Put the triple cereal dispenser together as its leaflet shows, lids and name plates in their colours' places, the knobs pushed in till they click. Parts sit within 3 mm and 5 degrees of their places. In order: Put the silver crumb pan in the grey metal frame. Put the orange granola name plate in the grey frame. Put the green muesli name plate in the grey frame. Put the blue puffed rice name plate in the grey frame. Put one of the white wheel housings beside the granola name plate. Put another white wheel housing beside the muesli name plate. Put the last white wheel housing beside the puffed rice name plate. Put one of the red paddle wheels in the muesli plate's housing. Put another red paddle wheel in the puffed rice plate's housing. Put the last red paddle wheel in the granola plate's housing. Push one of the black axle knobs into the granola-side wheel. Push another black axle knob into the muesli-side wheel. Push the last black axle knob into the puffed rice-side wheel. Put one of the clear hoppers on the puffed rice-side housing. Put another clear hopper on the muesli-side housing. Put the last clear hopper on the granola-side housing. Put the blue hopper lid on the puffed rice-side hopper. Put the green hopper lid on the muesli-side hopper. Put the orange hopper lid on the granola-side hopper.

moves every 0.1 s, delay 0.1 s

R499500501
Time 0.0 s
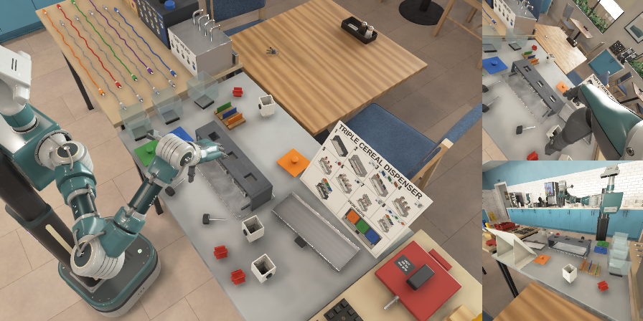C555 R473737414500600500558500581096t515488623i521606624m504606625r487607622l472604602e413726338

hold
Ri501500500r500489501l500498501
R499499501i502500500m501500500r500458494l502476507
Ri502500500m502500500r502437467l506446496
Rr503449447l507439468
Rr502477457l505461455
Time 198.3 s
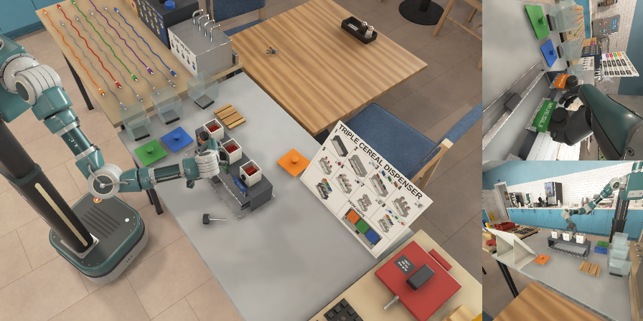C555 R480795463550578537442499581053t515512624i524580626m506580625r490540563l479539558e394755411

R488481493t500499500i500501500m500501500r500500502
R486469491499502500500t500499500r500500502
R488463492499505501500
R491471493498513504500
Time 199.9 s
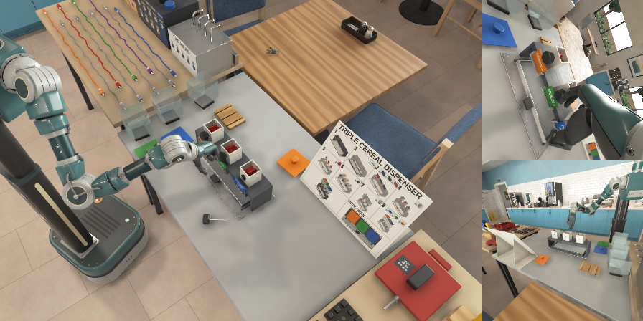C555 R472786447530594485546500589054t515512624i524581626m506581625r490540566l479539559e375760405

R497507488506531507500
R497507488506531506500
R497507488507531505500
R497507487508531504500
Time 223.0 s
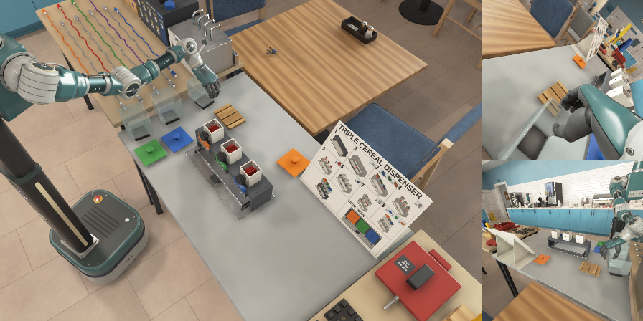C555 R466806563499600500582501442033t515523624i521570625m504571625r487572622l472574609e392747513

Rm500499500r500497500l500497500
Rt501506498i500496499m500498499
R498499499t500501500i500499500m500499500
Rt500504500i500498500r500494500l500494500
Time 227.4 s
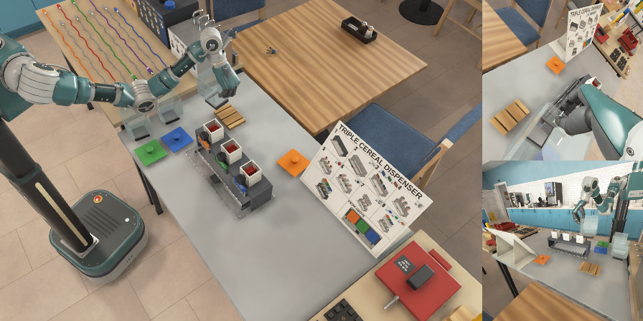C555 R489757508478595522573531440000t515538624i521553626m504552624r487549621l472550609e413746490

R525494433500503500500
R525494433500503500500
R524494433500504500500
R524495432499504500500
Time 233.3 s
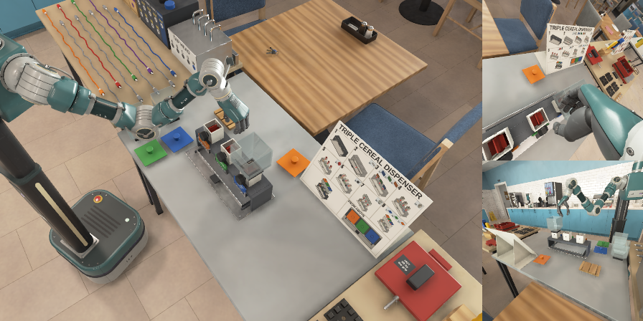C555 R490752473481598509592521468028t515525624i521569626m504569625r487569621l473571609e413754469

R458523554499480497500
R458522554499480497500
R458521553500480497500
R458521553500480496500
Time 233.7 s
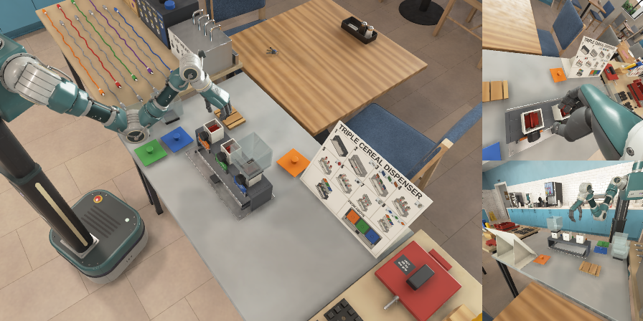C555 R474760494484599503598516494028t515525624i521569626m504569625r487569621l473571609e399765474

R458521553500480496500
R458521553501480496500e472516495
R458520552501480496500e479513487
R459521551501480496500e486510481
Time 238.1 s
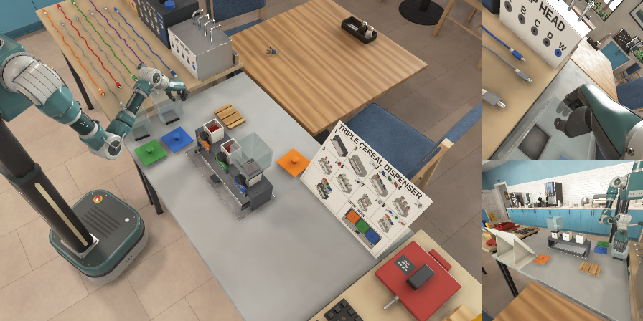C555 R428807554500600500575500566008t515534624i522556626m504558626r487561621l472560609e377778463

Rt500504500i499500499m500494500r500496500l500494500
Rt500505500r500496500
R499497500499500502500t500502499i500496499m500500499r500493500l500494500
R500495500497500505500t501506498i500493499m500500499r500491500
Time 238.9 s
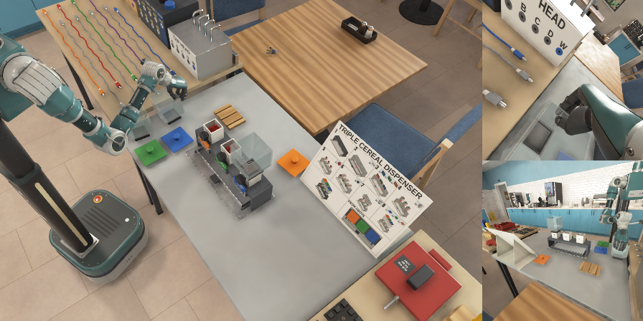C555 R428804554487599491573515566000t516537624i521553626m504552624r487549622l472549610e383774471

R500489501493499510500
R499492500495499507500t500512496
R499495500
R499496500499500501500
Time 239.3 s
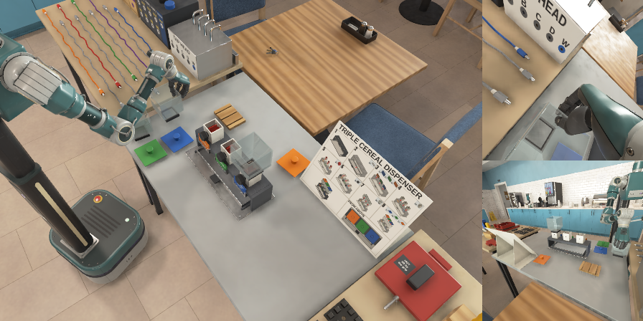C555 R428800554476595482570530565000t515538624i521553626m504552624r487549622l472549609e386772477

hold
hold
hold
hold
R499489500
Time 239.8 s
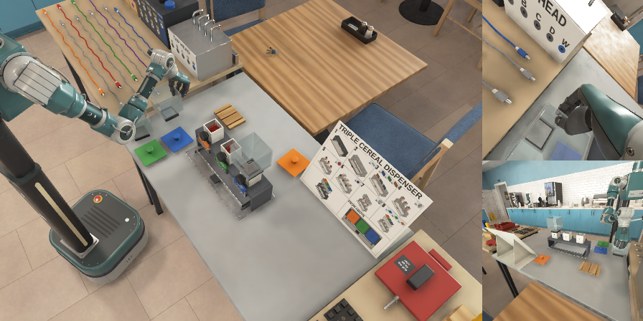C555 R428800554476595482570530565000t515538624i521553626m504552624r487549622l472549609e387771477

R500477499
R502458498
R504446495
R509437489
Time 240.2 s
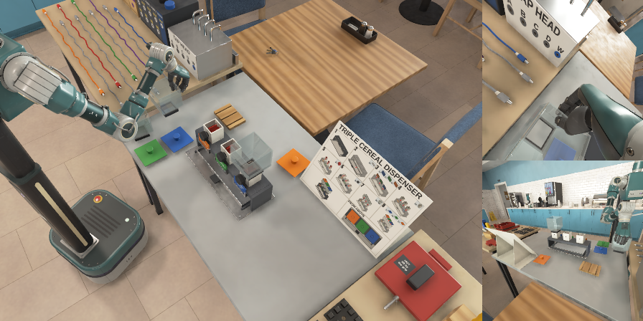C555 R429786553476595482570530565000t515538624i521553626m504552624r487549622l472549609e390769480

R515437482
R524443473
R532452465e536478489
R540467457t500511496i499492497m501499500r501498499e536481475
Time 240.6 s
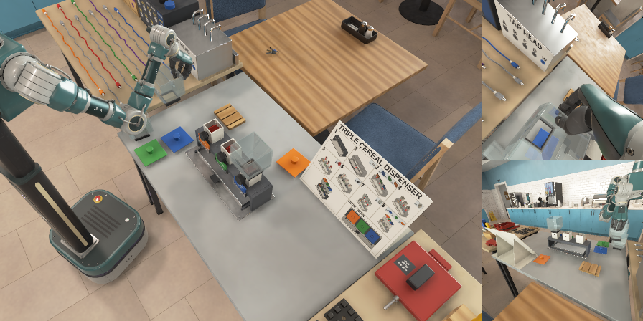C555 R436766546476595482570530565000t515538624i521553626m504552624r487549622l472549609e398763482

R544480452500500500500e531484467
R546492450e530483454
R546495450e533475440
R547497449500500500500e533467433
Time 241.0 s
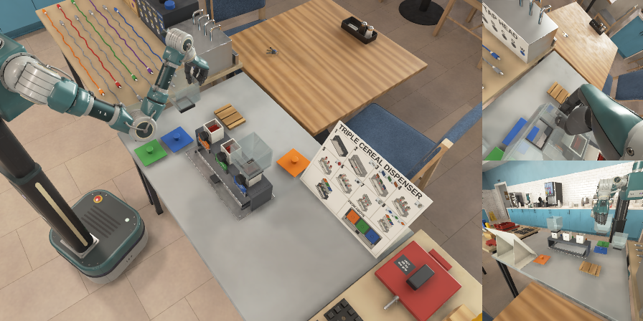C555 R457759525476595482570530565000t515537624i520552626m505552625r488548622l472549609e415754463

R547496450501500500500e523469444
R546497450
R546497451
R546497450
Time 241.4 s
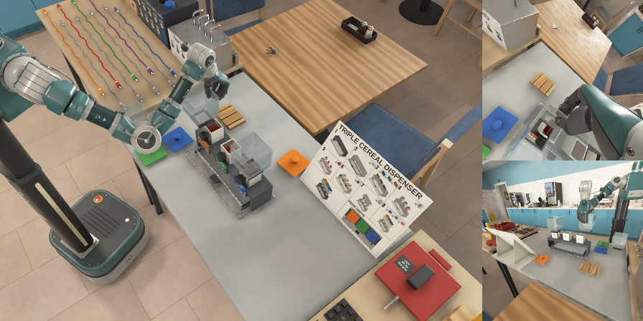C555 R477758505476595483569529566000t515537624i520552626m505552625r488548622l472549609e422743445

R546497450500500499500
R543497453
R538498458
R528500468500500499500
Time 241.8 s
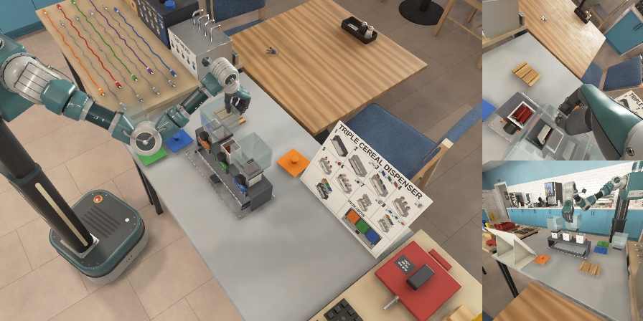C555 R495758487476596484569529566000t515537624i520552626m505552625r488548622l472549609e426735440

R519501478
R509501488
R504501494
hold
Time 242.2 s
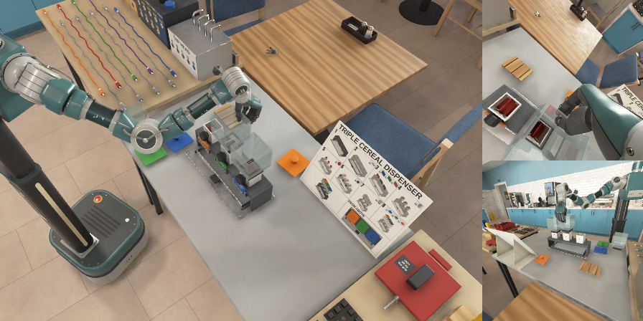C555 R501759481477596484570528566000t515537624i520552626m505552625r488548622l472549609e427733439

R499500499
hold
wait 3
R497498500t501511497i500492497r500499500
hold
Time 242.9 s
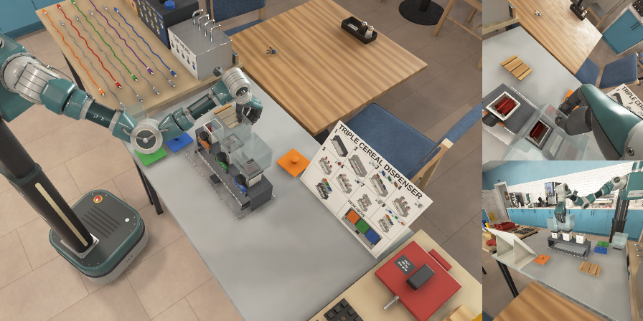C555 R501759481477596484570528566000t515537624i520552626m505552625r488548622l472549609e427733439

R497499500
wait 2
R498498500
R498501500
R497506499500501499500
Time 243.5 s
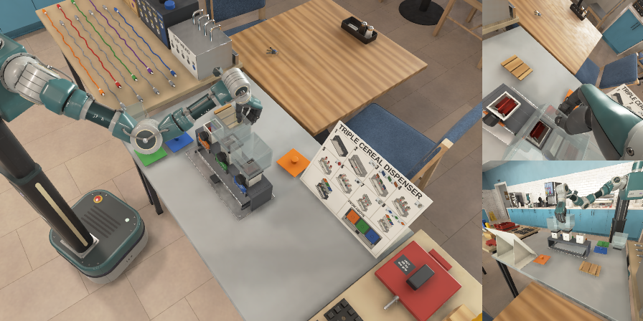C555 R501759481477596484570528566000t515537625i521552626m505552625r488549622l472549609e427733439

R497511499500502499500
R497512499
R498510500
R498507500
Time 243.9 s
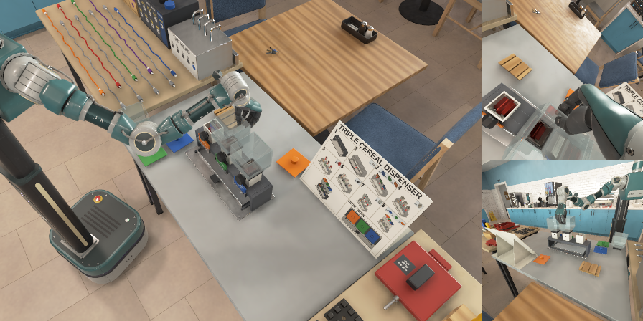C555 R501764481477596484571527565000t515537625i521552626m505552625r488549622l472549609e425735438

R498504500
hold
hold
R498500500t501509498i499494498
Rt500503499i500498499m500499500r500499500
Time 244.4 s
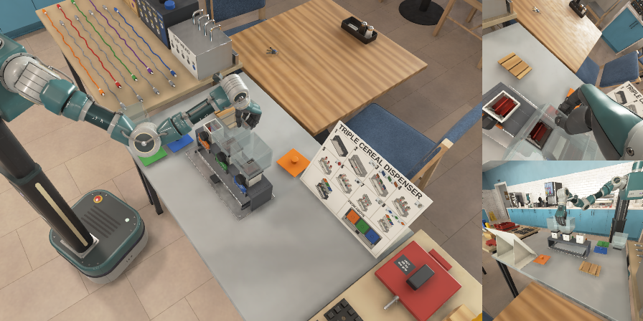C555 R501766481478596484571527565000t515537625i521552626m505552625r488549622l472549609e425736438

Rt500499500i500501500m500501500r500501500
Rt500499500i500501500m500502500r500502500l500502500
Rt500498500i500502500m500503500r500503500l500503500
Rt500498500i500503500m500503500r500503500l500504500
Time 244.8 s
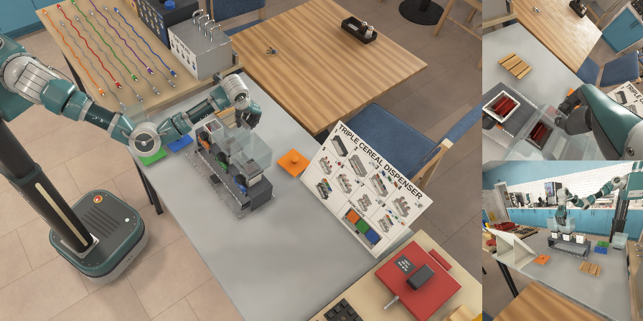C555 R501766481477596484571527565003t515535625i521554626m505553625r488550622l472550609e425736438

Rt500495499i500507499m500506500r500507500l500506500
Rt500492499i500512499m500511500r500512500l499515500
Rt500494500i500510500l500513500
Rt500497500i500506500r500509500
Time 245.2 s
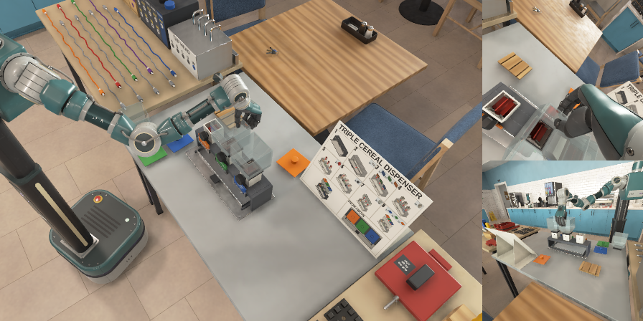C555 R501766481477596484571528565018t515529624i521563625m505562625r488559622l472561610e425736438

Ri500501500l501504500
hold
R498497499
R498488499
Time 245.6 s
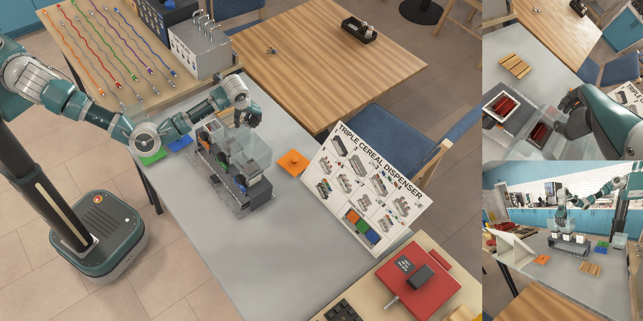C555 R501766481477596484571527565023t515528624i521566625m505565625r487566622l472568610e425736438

R498475500t500502500i500499500m499499500r500499500l500499500
R498461500t500505499m499500500
R495454501500500499500t500501500m500499500
R482458507501500498500t500503499i500499500
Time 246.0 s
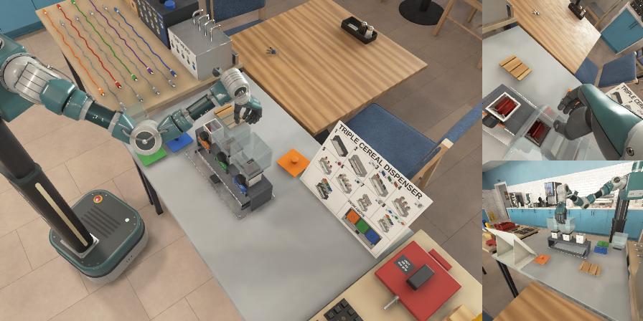C555 R501758481477596484571528565020t515530624i521565625m504565625r488565622l472567610e427733438

R465471515502500498500t500506499i500497500m500499500
R448490523502501497500t500499500i500499500
R439506528503501497500i500501500e479532487
R434517531503501497500e475533484
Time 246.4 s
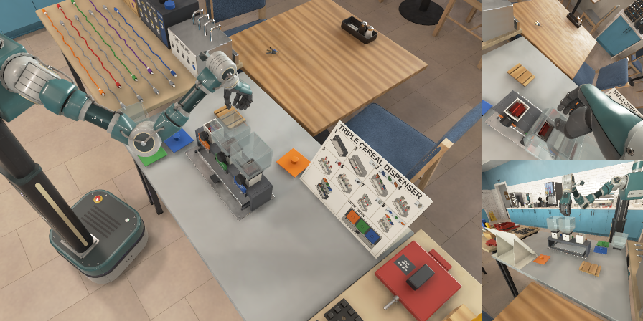C555 R487746487482597486573523565016t515533623i521563625m504564625r488565622l472567610e423738434

R434520531503501497500t500498501i500501500e475529486
R434520530503501497500e478521484
R434521531503501497500e479521488
R435521531503501497500
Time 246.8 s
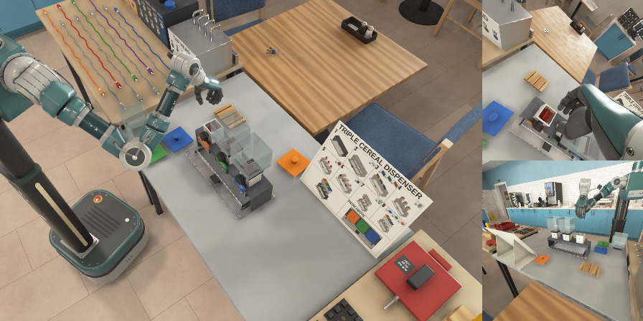C555 R461754499487599491575516564020t515530624i521564625m504564625r488565622l472567610e414748428

R435521531503501497500
R435520530503501497500
R435520530503501497500
R435520530503501496500
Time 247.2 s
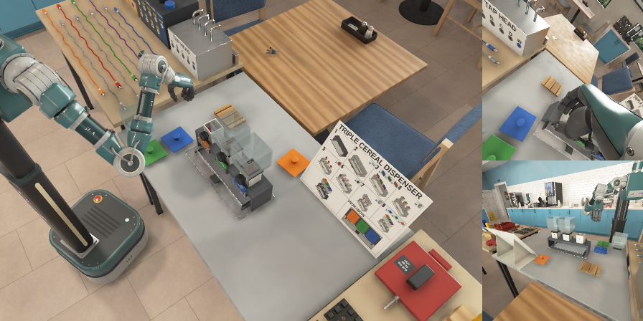C555 R436762511492600495577510564020t515530625i521564625m504564625r488565622l472567610e406757431

R435521530503501496500
R437525529503501497500
R441530528503501497500
R449538524502501497500
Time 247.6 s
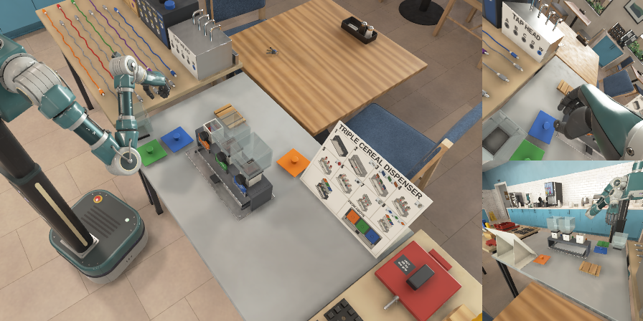C555 R411771523497600499578503563020t515530625i521564625m504564625r488565622l472567610e397767438

R459543519502500498500e462520501
R475540510501500499500
R488531504
R497520501
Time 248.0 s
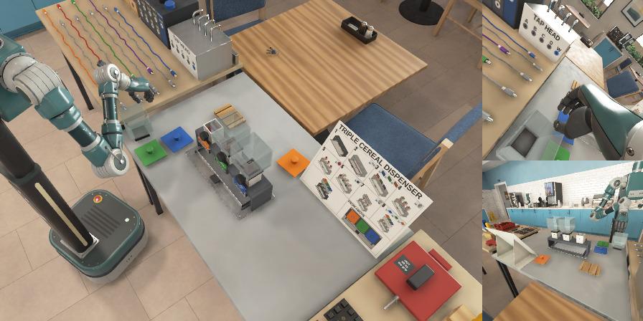C555 R397787529500600501578500562020t515530625i521564625m504564625r488565622l472567610e385772437

R499512500
R499505500
hold
hold
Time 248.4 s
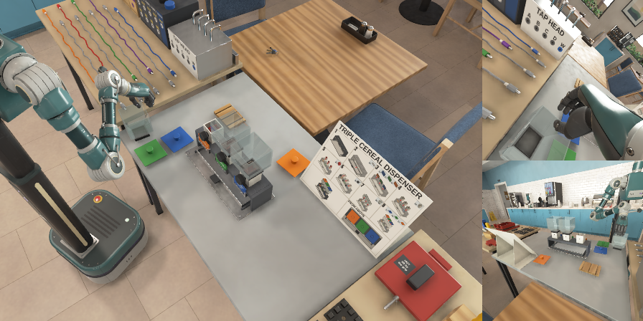C555 R397791529499600501578500562020t515530625i521564625m504564625r488565622l472567610e384772436

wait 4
R499500500
hold
hold
hold
R500509499
R500519499
R500528499
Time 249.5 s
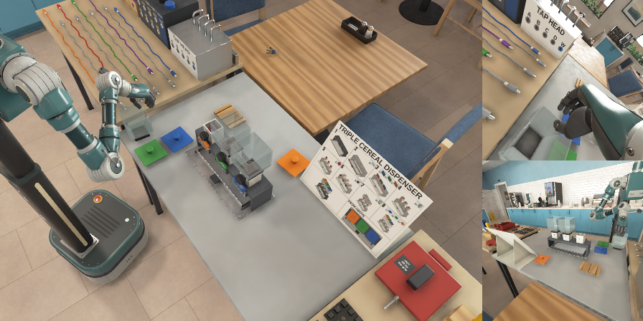C555 R398795529499600501578500562020t515530625i521564625m504564625r488565622l472567610e383772434

R499529500
R499527500
R498521500
R499512500
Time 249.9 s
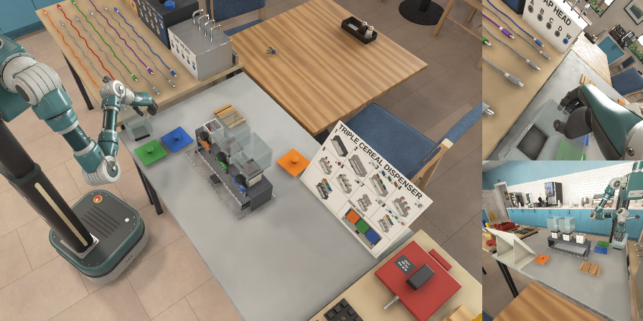C555 R398805529499600501578500562020t515530625i521564625m504564625r488565622l472567610e381772432

hold
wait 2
Rt500506500i500496500m500496500r500494500l500494500
hold
Rt500506500i500496500m500496500r500494499l500494500
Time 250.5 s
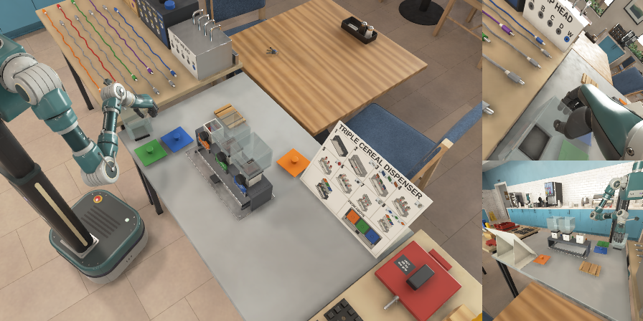C555 R398807529499600501579500562015t515532625i521563625m504562625r487562622l472564610e380773431

Rt500505500i500495500m500496500r500494499l500494500
Rt500505500m500496500r500494500l500494500
Rt500505500i500495500m500496500l500494500
Rt500505500i500495500m500496500r500496500
